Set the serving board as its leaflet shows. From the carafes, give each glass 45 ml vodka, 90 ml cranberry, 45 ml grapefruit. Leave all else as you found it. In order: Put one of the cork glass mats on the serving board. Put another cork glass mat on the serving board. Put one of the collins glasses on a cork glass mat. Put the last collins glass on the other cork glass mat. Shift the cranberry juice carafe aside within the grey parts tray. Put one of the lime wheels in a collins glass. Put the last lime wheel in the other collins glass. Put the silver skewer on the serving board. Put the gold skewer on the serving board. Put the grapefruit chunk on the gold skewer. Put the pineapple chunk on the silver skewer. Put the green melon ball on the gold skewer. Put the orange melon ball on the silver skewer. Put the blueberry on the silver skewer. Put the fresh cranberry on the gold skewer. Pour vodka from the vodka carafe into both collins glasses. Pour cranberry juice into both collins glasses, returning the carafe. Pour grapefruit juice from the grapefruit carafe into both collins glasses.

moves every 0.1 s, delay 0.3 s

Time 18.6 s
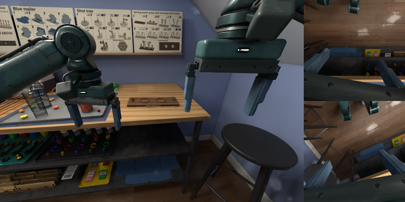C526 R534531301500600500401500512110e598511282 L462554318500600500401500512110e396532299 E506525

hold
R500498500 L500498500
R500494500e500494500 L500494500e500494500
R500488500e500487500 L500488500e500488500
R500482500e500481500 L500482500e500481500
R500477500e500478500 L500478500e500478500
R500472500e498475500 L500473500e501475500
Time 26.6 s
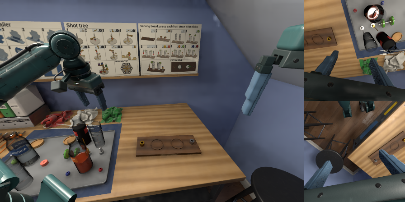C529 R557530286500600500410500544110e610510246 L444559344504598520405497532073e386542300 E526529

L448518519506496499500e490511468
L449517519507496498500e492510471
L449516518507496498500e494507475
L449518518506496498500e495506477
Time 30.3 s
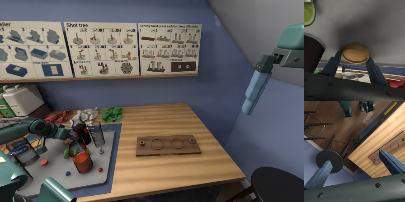C529 R557530286500600500410500544110e610510246 L385624366507587549401500514057e374554268 E526529

L500485501
L500487501
L500490501
L500493500
L500496500
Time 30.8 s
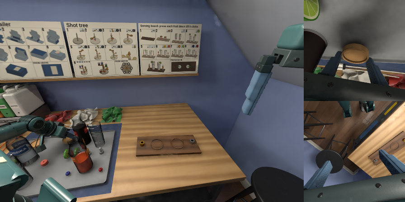C529 R557530286500600500410500544110e610510246 L385621366507587549401500514057e374554267 E526529

hold
hold
L501485500
L501468499
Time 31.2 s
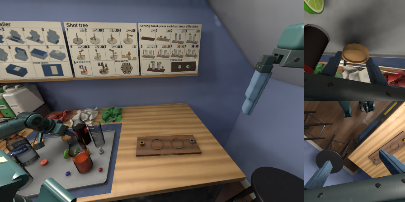C529 R557530286500600500410500544110e610510246 L385618366507587549401500514057e374553266 E526529

L501454499e500502494
L500447499
L501443500
L503444500
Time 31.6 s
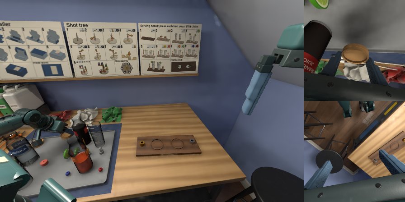C529 R557530286500600500410500544110e610510246 L385609366507587549401500514057e374553264 E526529

L511447501e500497509
L521452500e501498513
L534464499e501498513
L546476500e502495516
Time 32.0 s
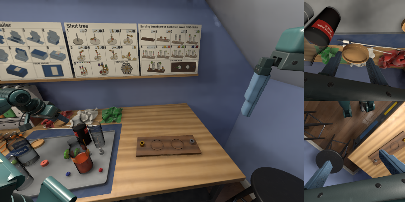C529 R557531286500600500410500544110e611510246 L386589366507587550401500514057e374553264 E526529

L553490498500500500500e503495518
L557496498e504495520
L557500497
L558501497
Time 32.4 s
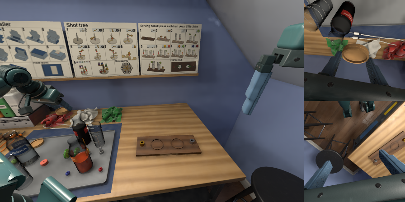C529 R557530286500600500410500544110e610510246 L399573365507587549401500514057e375551270 E526529

L558501497
L557500498
L557500498
L557500498
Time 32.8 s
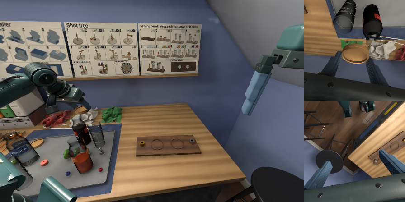C529 R557530286500600500410500544110e610510246 L423572364507586550401500513057e376549279 E526529

L557499498
L556499498
L556501499e533489542
L556501500e535488540
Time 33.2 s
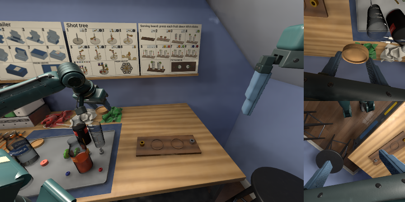C529 R557530286500600500410500544110e610510246 L446572363507586550401500513057e383545295 E526529

L557500499
L558501498
L558505497
L557511497
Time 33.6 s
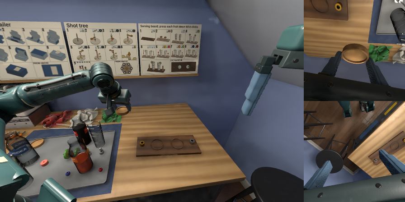C529 R556530286500600500410500544110e610510246 L470573362507586550401500513057e396541312 E526529

L554521497e548501524
L549529497e545505519
L543536498e539508514
L538540498
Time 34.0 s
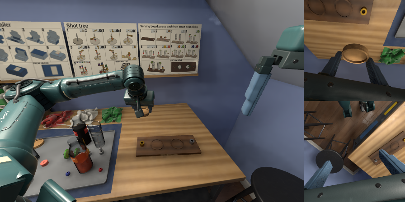C529 R557530286500600500410500544110e610510246 L494575361506587550401500513057e416539327 E526529

L535542499
L535543499
L536545499
L537544499
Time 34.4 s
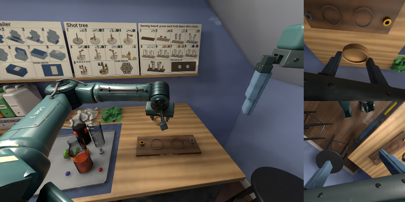C529 R557530286500600500410500544110e610510246 L513588360506587550401500513057e434541333 E526529

L533540499
L527534499e528515498
L517527500
L508519501499500500500
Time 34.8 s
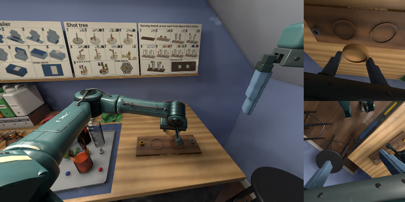C529 R557530286500600500410500544110e610510246 L528606359506587550401500513057e449551335 E526529

L502513500
L500508500
hold
hold
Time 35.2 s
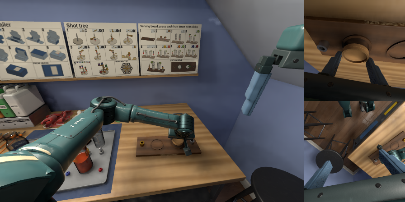C529 R556530286500600500410500544110e610510246 L536619359506587549401500513057e458557334 E526529

hold
L499500500
L498501499
hold
hold
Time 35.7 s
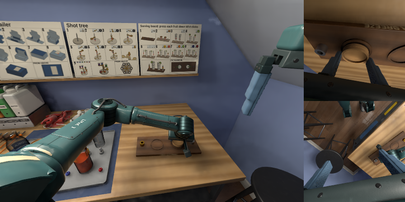C529 R557530286500600500410500544110e610510246 L536621359506587549401500513057e459558334 E526529

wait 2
L500501500
L500504499
L500506499
L500505499
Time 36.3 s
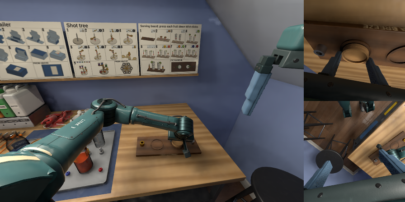C529 R557530286500600500410500544110e610510246 L536621359506587549401500513057e458558334 E526529

L500505499
hold
hold
L500502500500500499500
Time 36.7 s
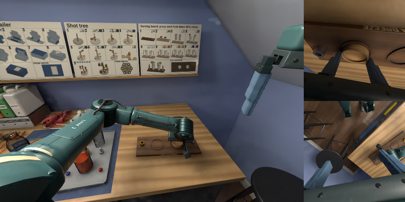C529 R557530286500600500410500544110e610510247 L536622359506587549401500513057e458559334 E526529

L501499500501500499500
L501498501502500499500
L501497501
L500498501501500500500
hold
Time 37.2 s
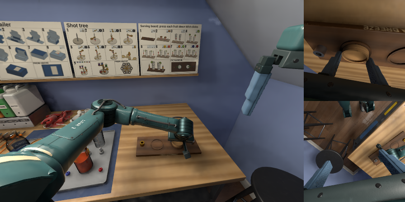C529 R557530286500600500410500544110e610510246 L536622359507586550401500513057e458559334 E526529

hold
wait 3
L500503500
L500506500
L500506500
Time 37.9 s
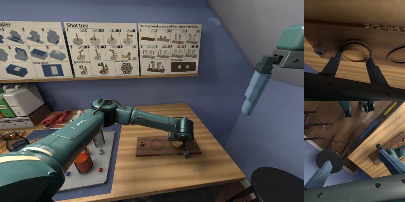C529 R557530286500600500410500544110e610510246 L536621359507585551401500513057e458559334 E526529

hold
hold
hold
L500502500500500500516
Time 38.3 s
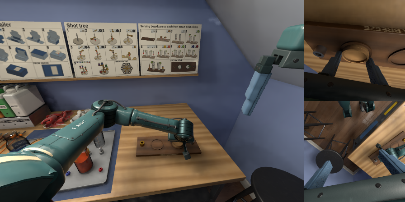C529 R557530286500600500410500544110e611510247 L536622359507585552401500513057e458559334 E526529

hold
hold
hold
hold
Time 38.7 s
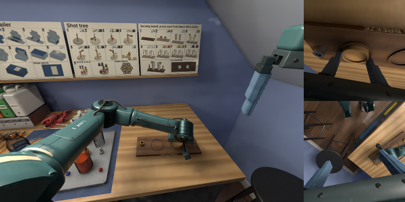C529 R557530286500600500410500544110e610510246 L536623359507585552401500513062e458559334 E526529

hold
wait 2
L495488501499498499500
L488477501498495498500
L478470501497490495500e477485503
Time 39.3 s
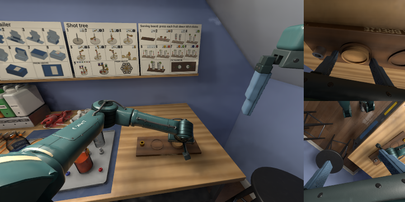C529 R557530286500600500410500544110e610510246 L536623359507585552401500513073e458560334 E526529

L470471501497486493500e469486502
L465472501496483491500e464488500
L463473499495483491500e463489498
L462471499495483491500
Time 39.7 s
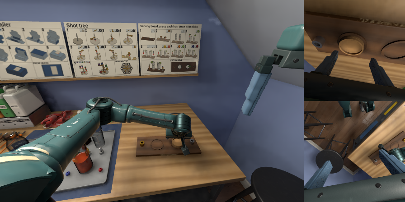C529 R557530286500600500410500544110e610510246 L531615359506586550400504506073e453556335 E526529

L462470499495482492500
L461470500495482492500
L461471500495482492500
L462471500496482493500
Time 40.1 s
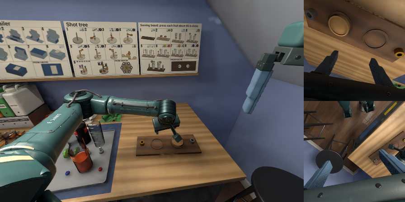C529 R557529286500600500410500544110e610509246 L516602359506588546403517482073e437550334 E526529

L462471499496482493500
L462472499495482493500
L461473499495482493500e468490483
L460476499495482494500e470490482
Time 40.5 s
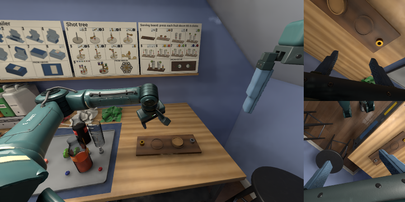C529 R557529286500600500410500544110e610509246 L500590359505591542414525456073e422547330 E526529

L459479500496482494500
L456485501496481494500
L453490502496481494500
L451496501496481494500
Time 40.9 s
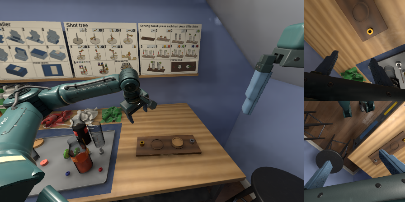C529 R556530286500600500410500544110e610510246 L483580359505593537431530434073e409544323 E526529

L451500499496482495500
L453501499495482495500
L453501500496481495500
L452500499496481495500
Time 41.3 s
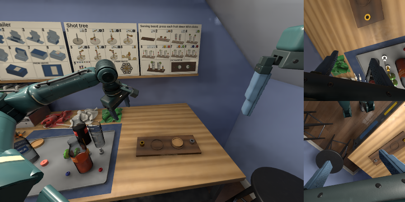C529 R557530286500600500410500544110e610510246 L464575359504594533454531417073e396544312 E526529

L451500498496481495500
L452499499496481495500
L454499500496481496500
L453499500496481496500
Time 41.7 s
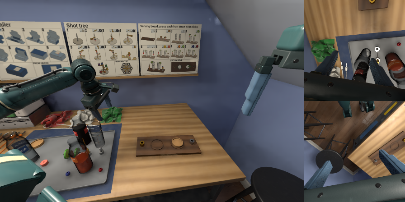C529 R557530286500600500410500544110e610510246 L444575359503596528481528406073e386545300 E526529

L452500500496481496500e491502480
L451500500496481497500e492503483
L451501500496481497500e494503486
L452501500496481497500
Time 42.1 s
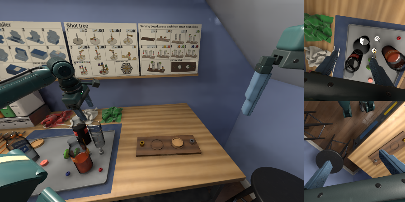C529 R557530286500600500410500544110e610510246 L424575359503597523509523403073e380544289 E526529

L452503500496481497500
L454507501497480498500
L456514501497480498500
L459521501496481498500
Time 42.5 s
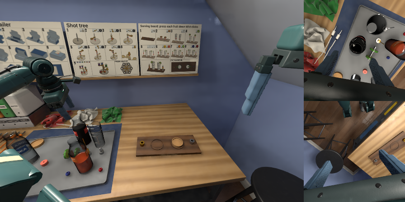C529 R557530286500600500410500544110e610510246 L402575359502599517539515409073e377545282 E526529

L461526501496481498500
L463529500497480499500
L463531499497480499500
L464532499497481499500
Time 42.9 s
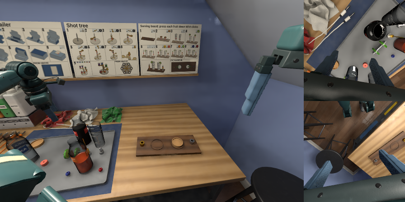C529 R557530286500600500410500544110e610510246 L386581359502599513561509421073e376545280 E526529

L465532499497481499500
L465532499497481500500
L464532499497480500500
L463532500497480500500
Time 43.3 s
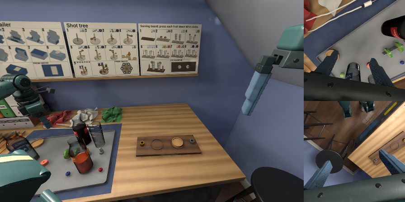C529 R557530286500600500410500544110e610510246 L370593359501600508581504441073e377545280 E526529

L464530501497481500500
L470526501497484500500
L477521500498488500500
L485516500499492501500
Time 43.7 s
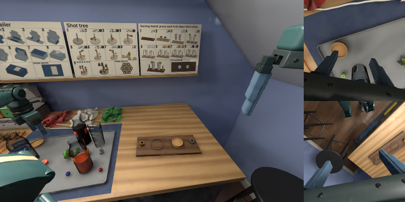C529 R557530286500600500410500544110e610510246 L355607359501600503594500467073e379545286 E526529

L491512500499496501500
L496509499
L499507499500499500500
hold
